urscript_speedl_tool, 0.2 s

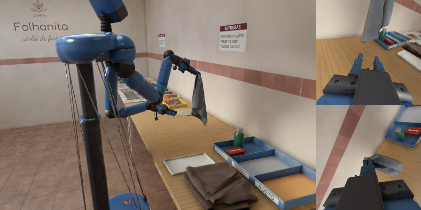R 257 226 1581, 83 56 3, -35 55 -76, 2. L 110 551 1663, 91 23 -35, -36 0 -93, 35. Base. Camera 720, -1 28 96, 100 4 0

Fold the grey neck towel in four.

speedl(in_tool([0.006, -0.003, 0.005, -0.09, 0.15, -0.67]), a=5) # right
rq_move(254) # right
speedl(in_tool([-0.001, 0.004, 0.003, 0.04, 0.00, -0.01]), a=5) # left
rq_move(161) # left
set_base([0.000, 0.000, 0.00])
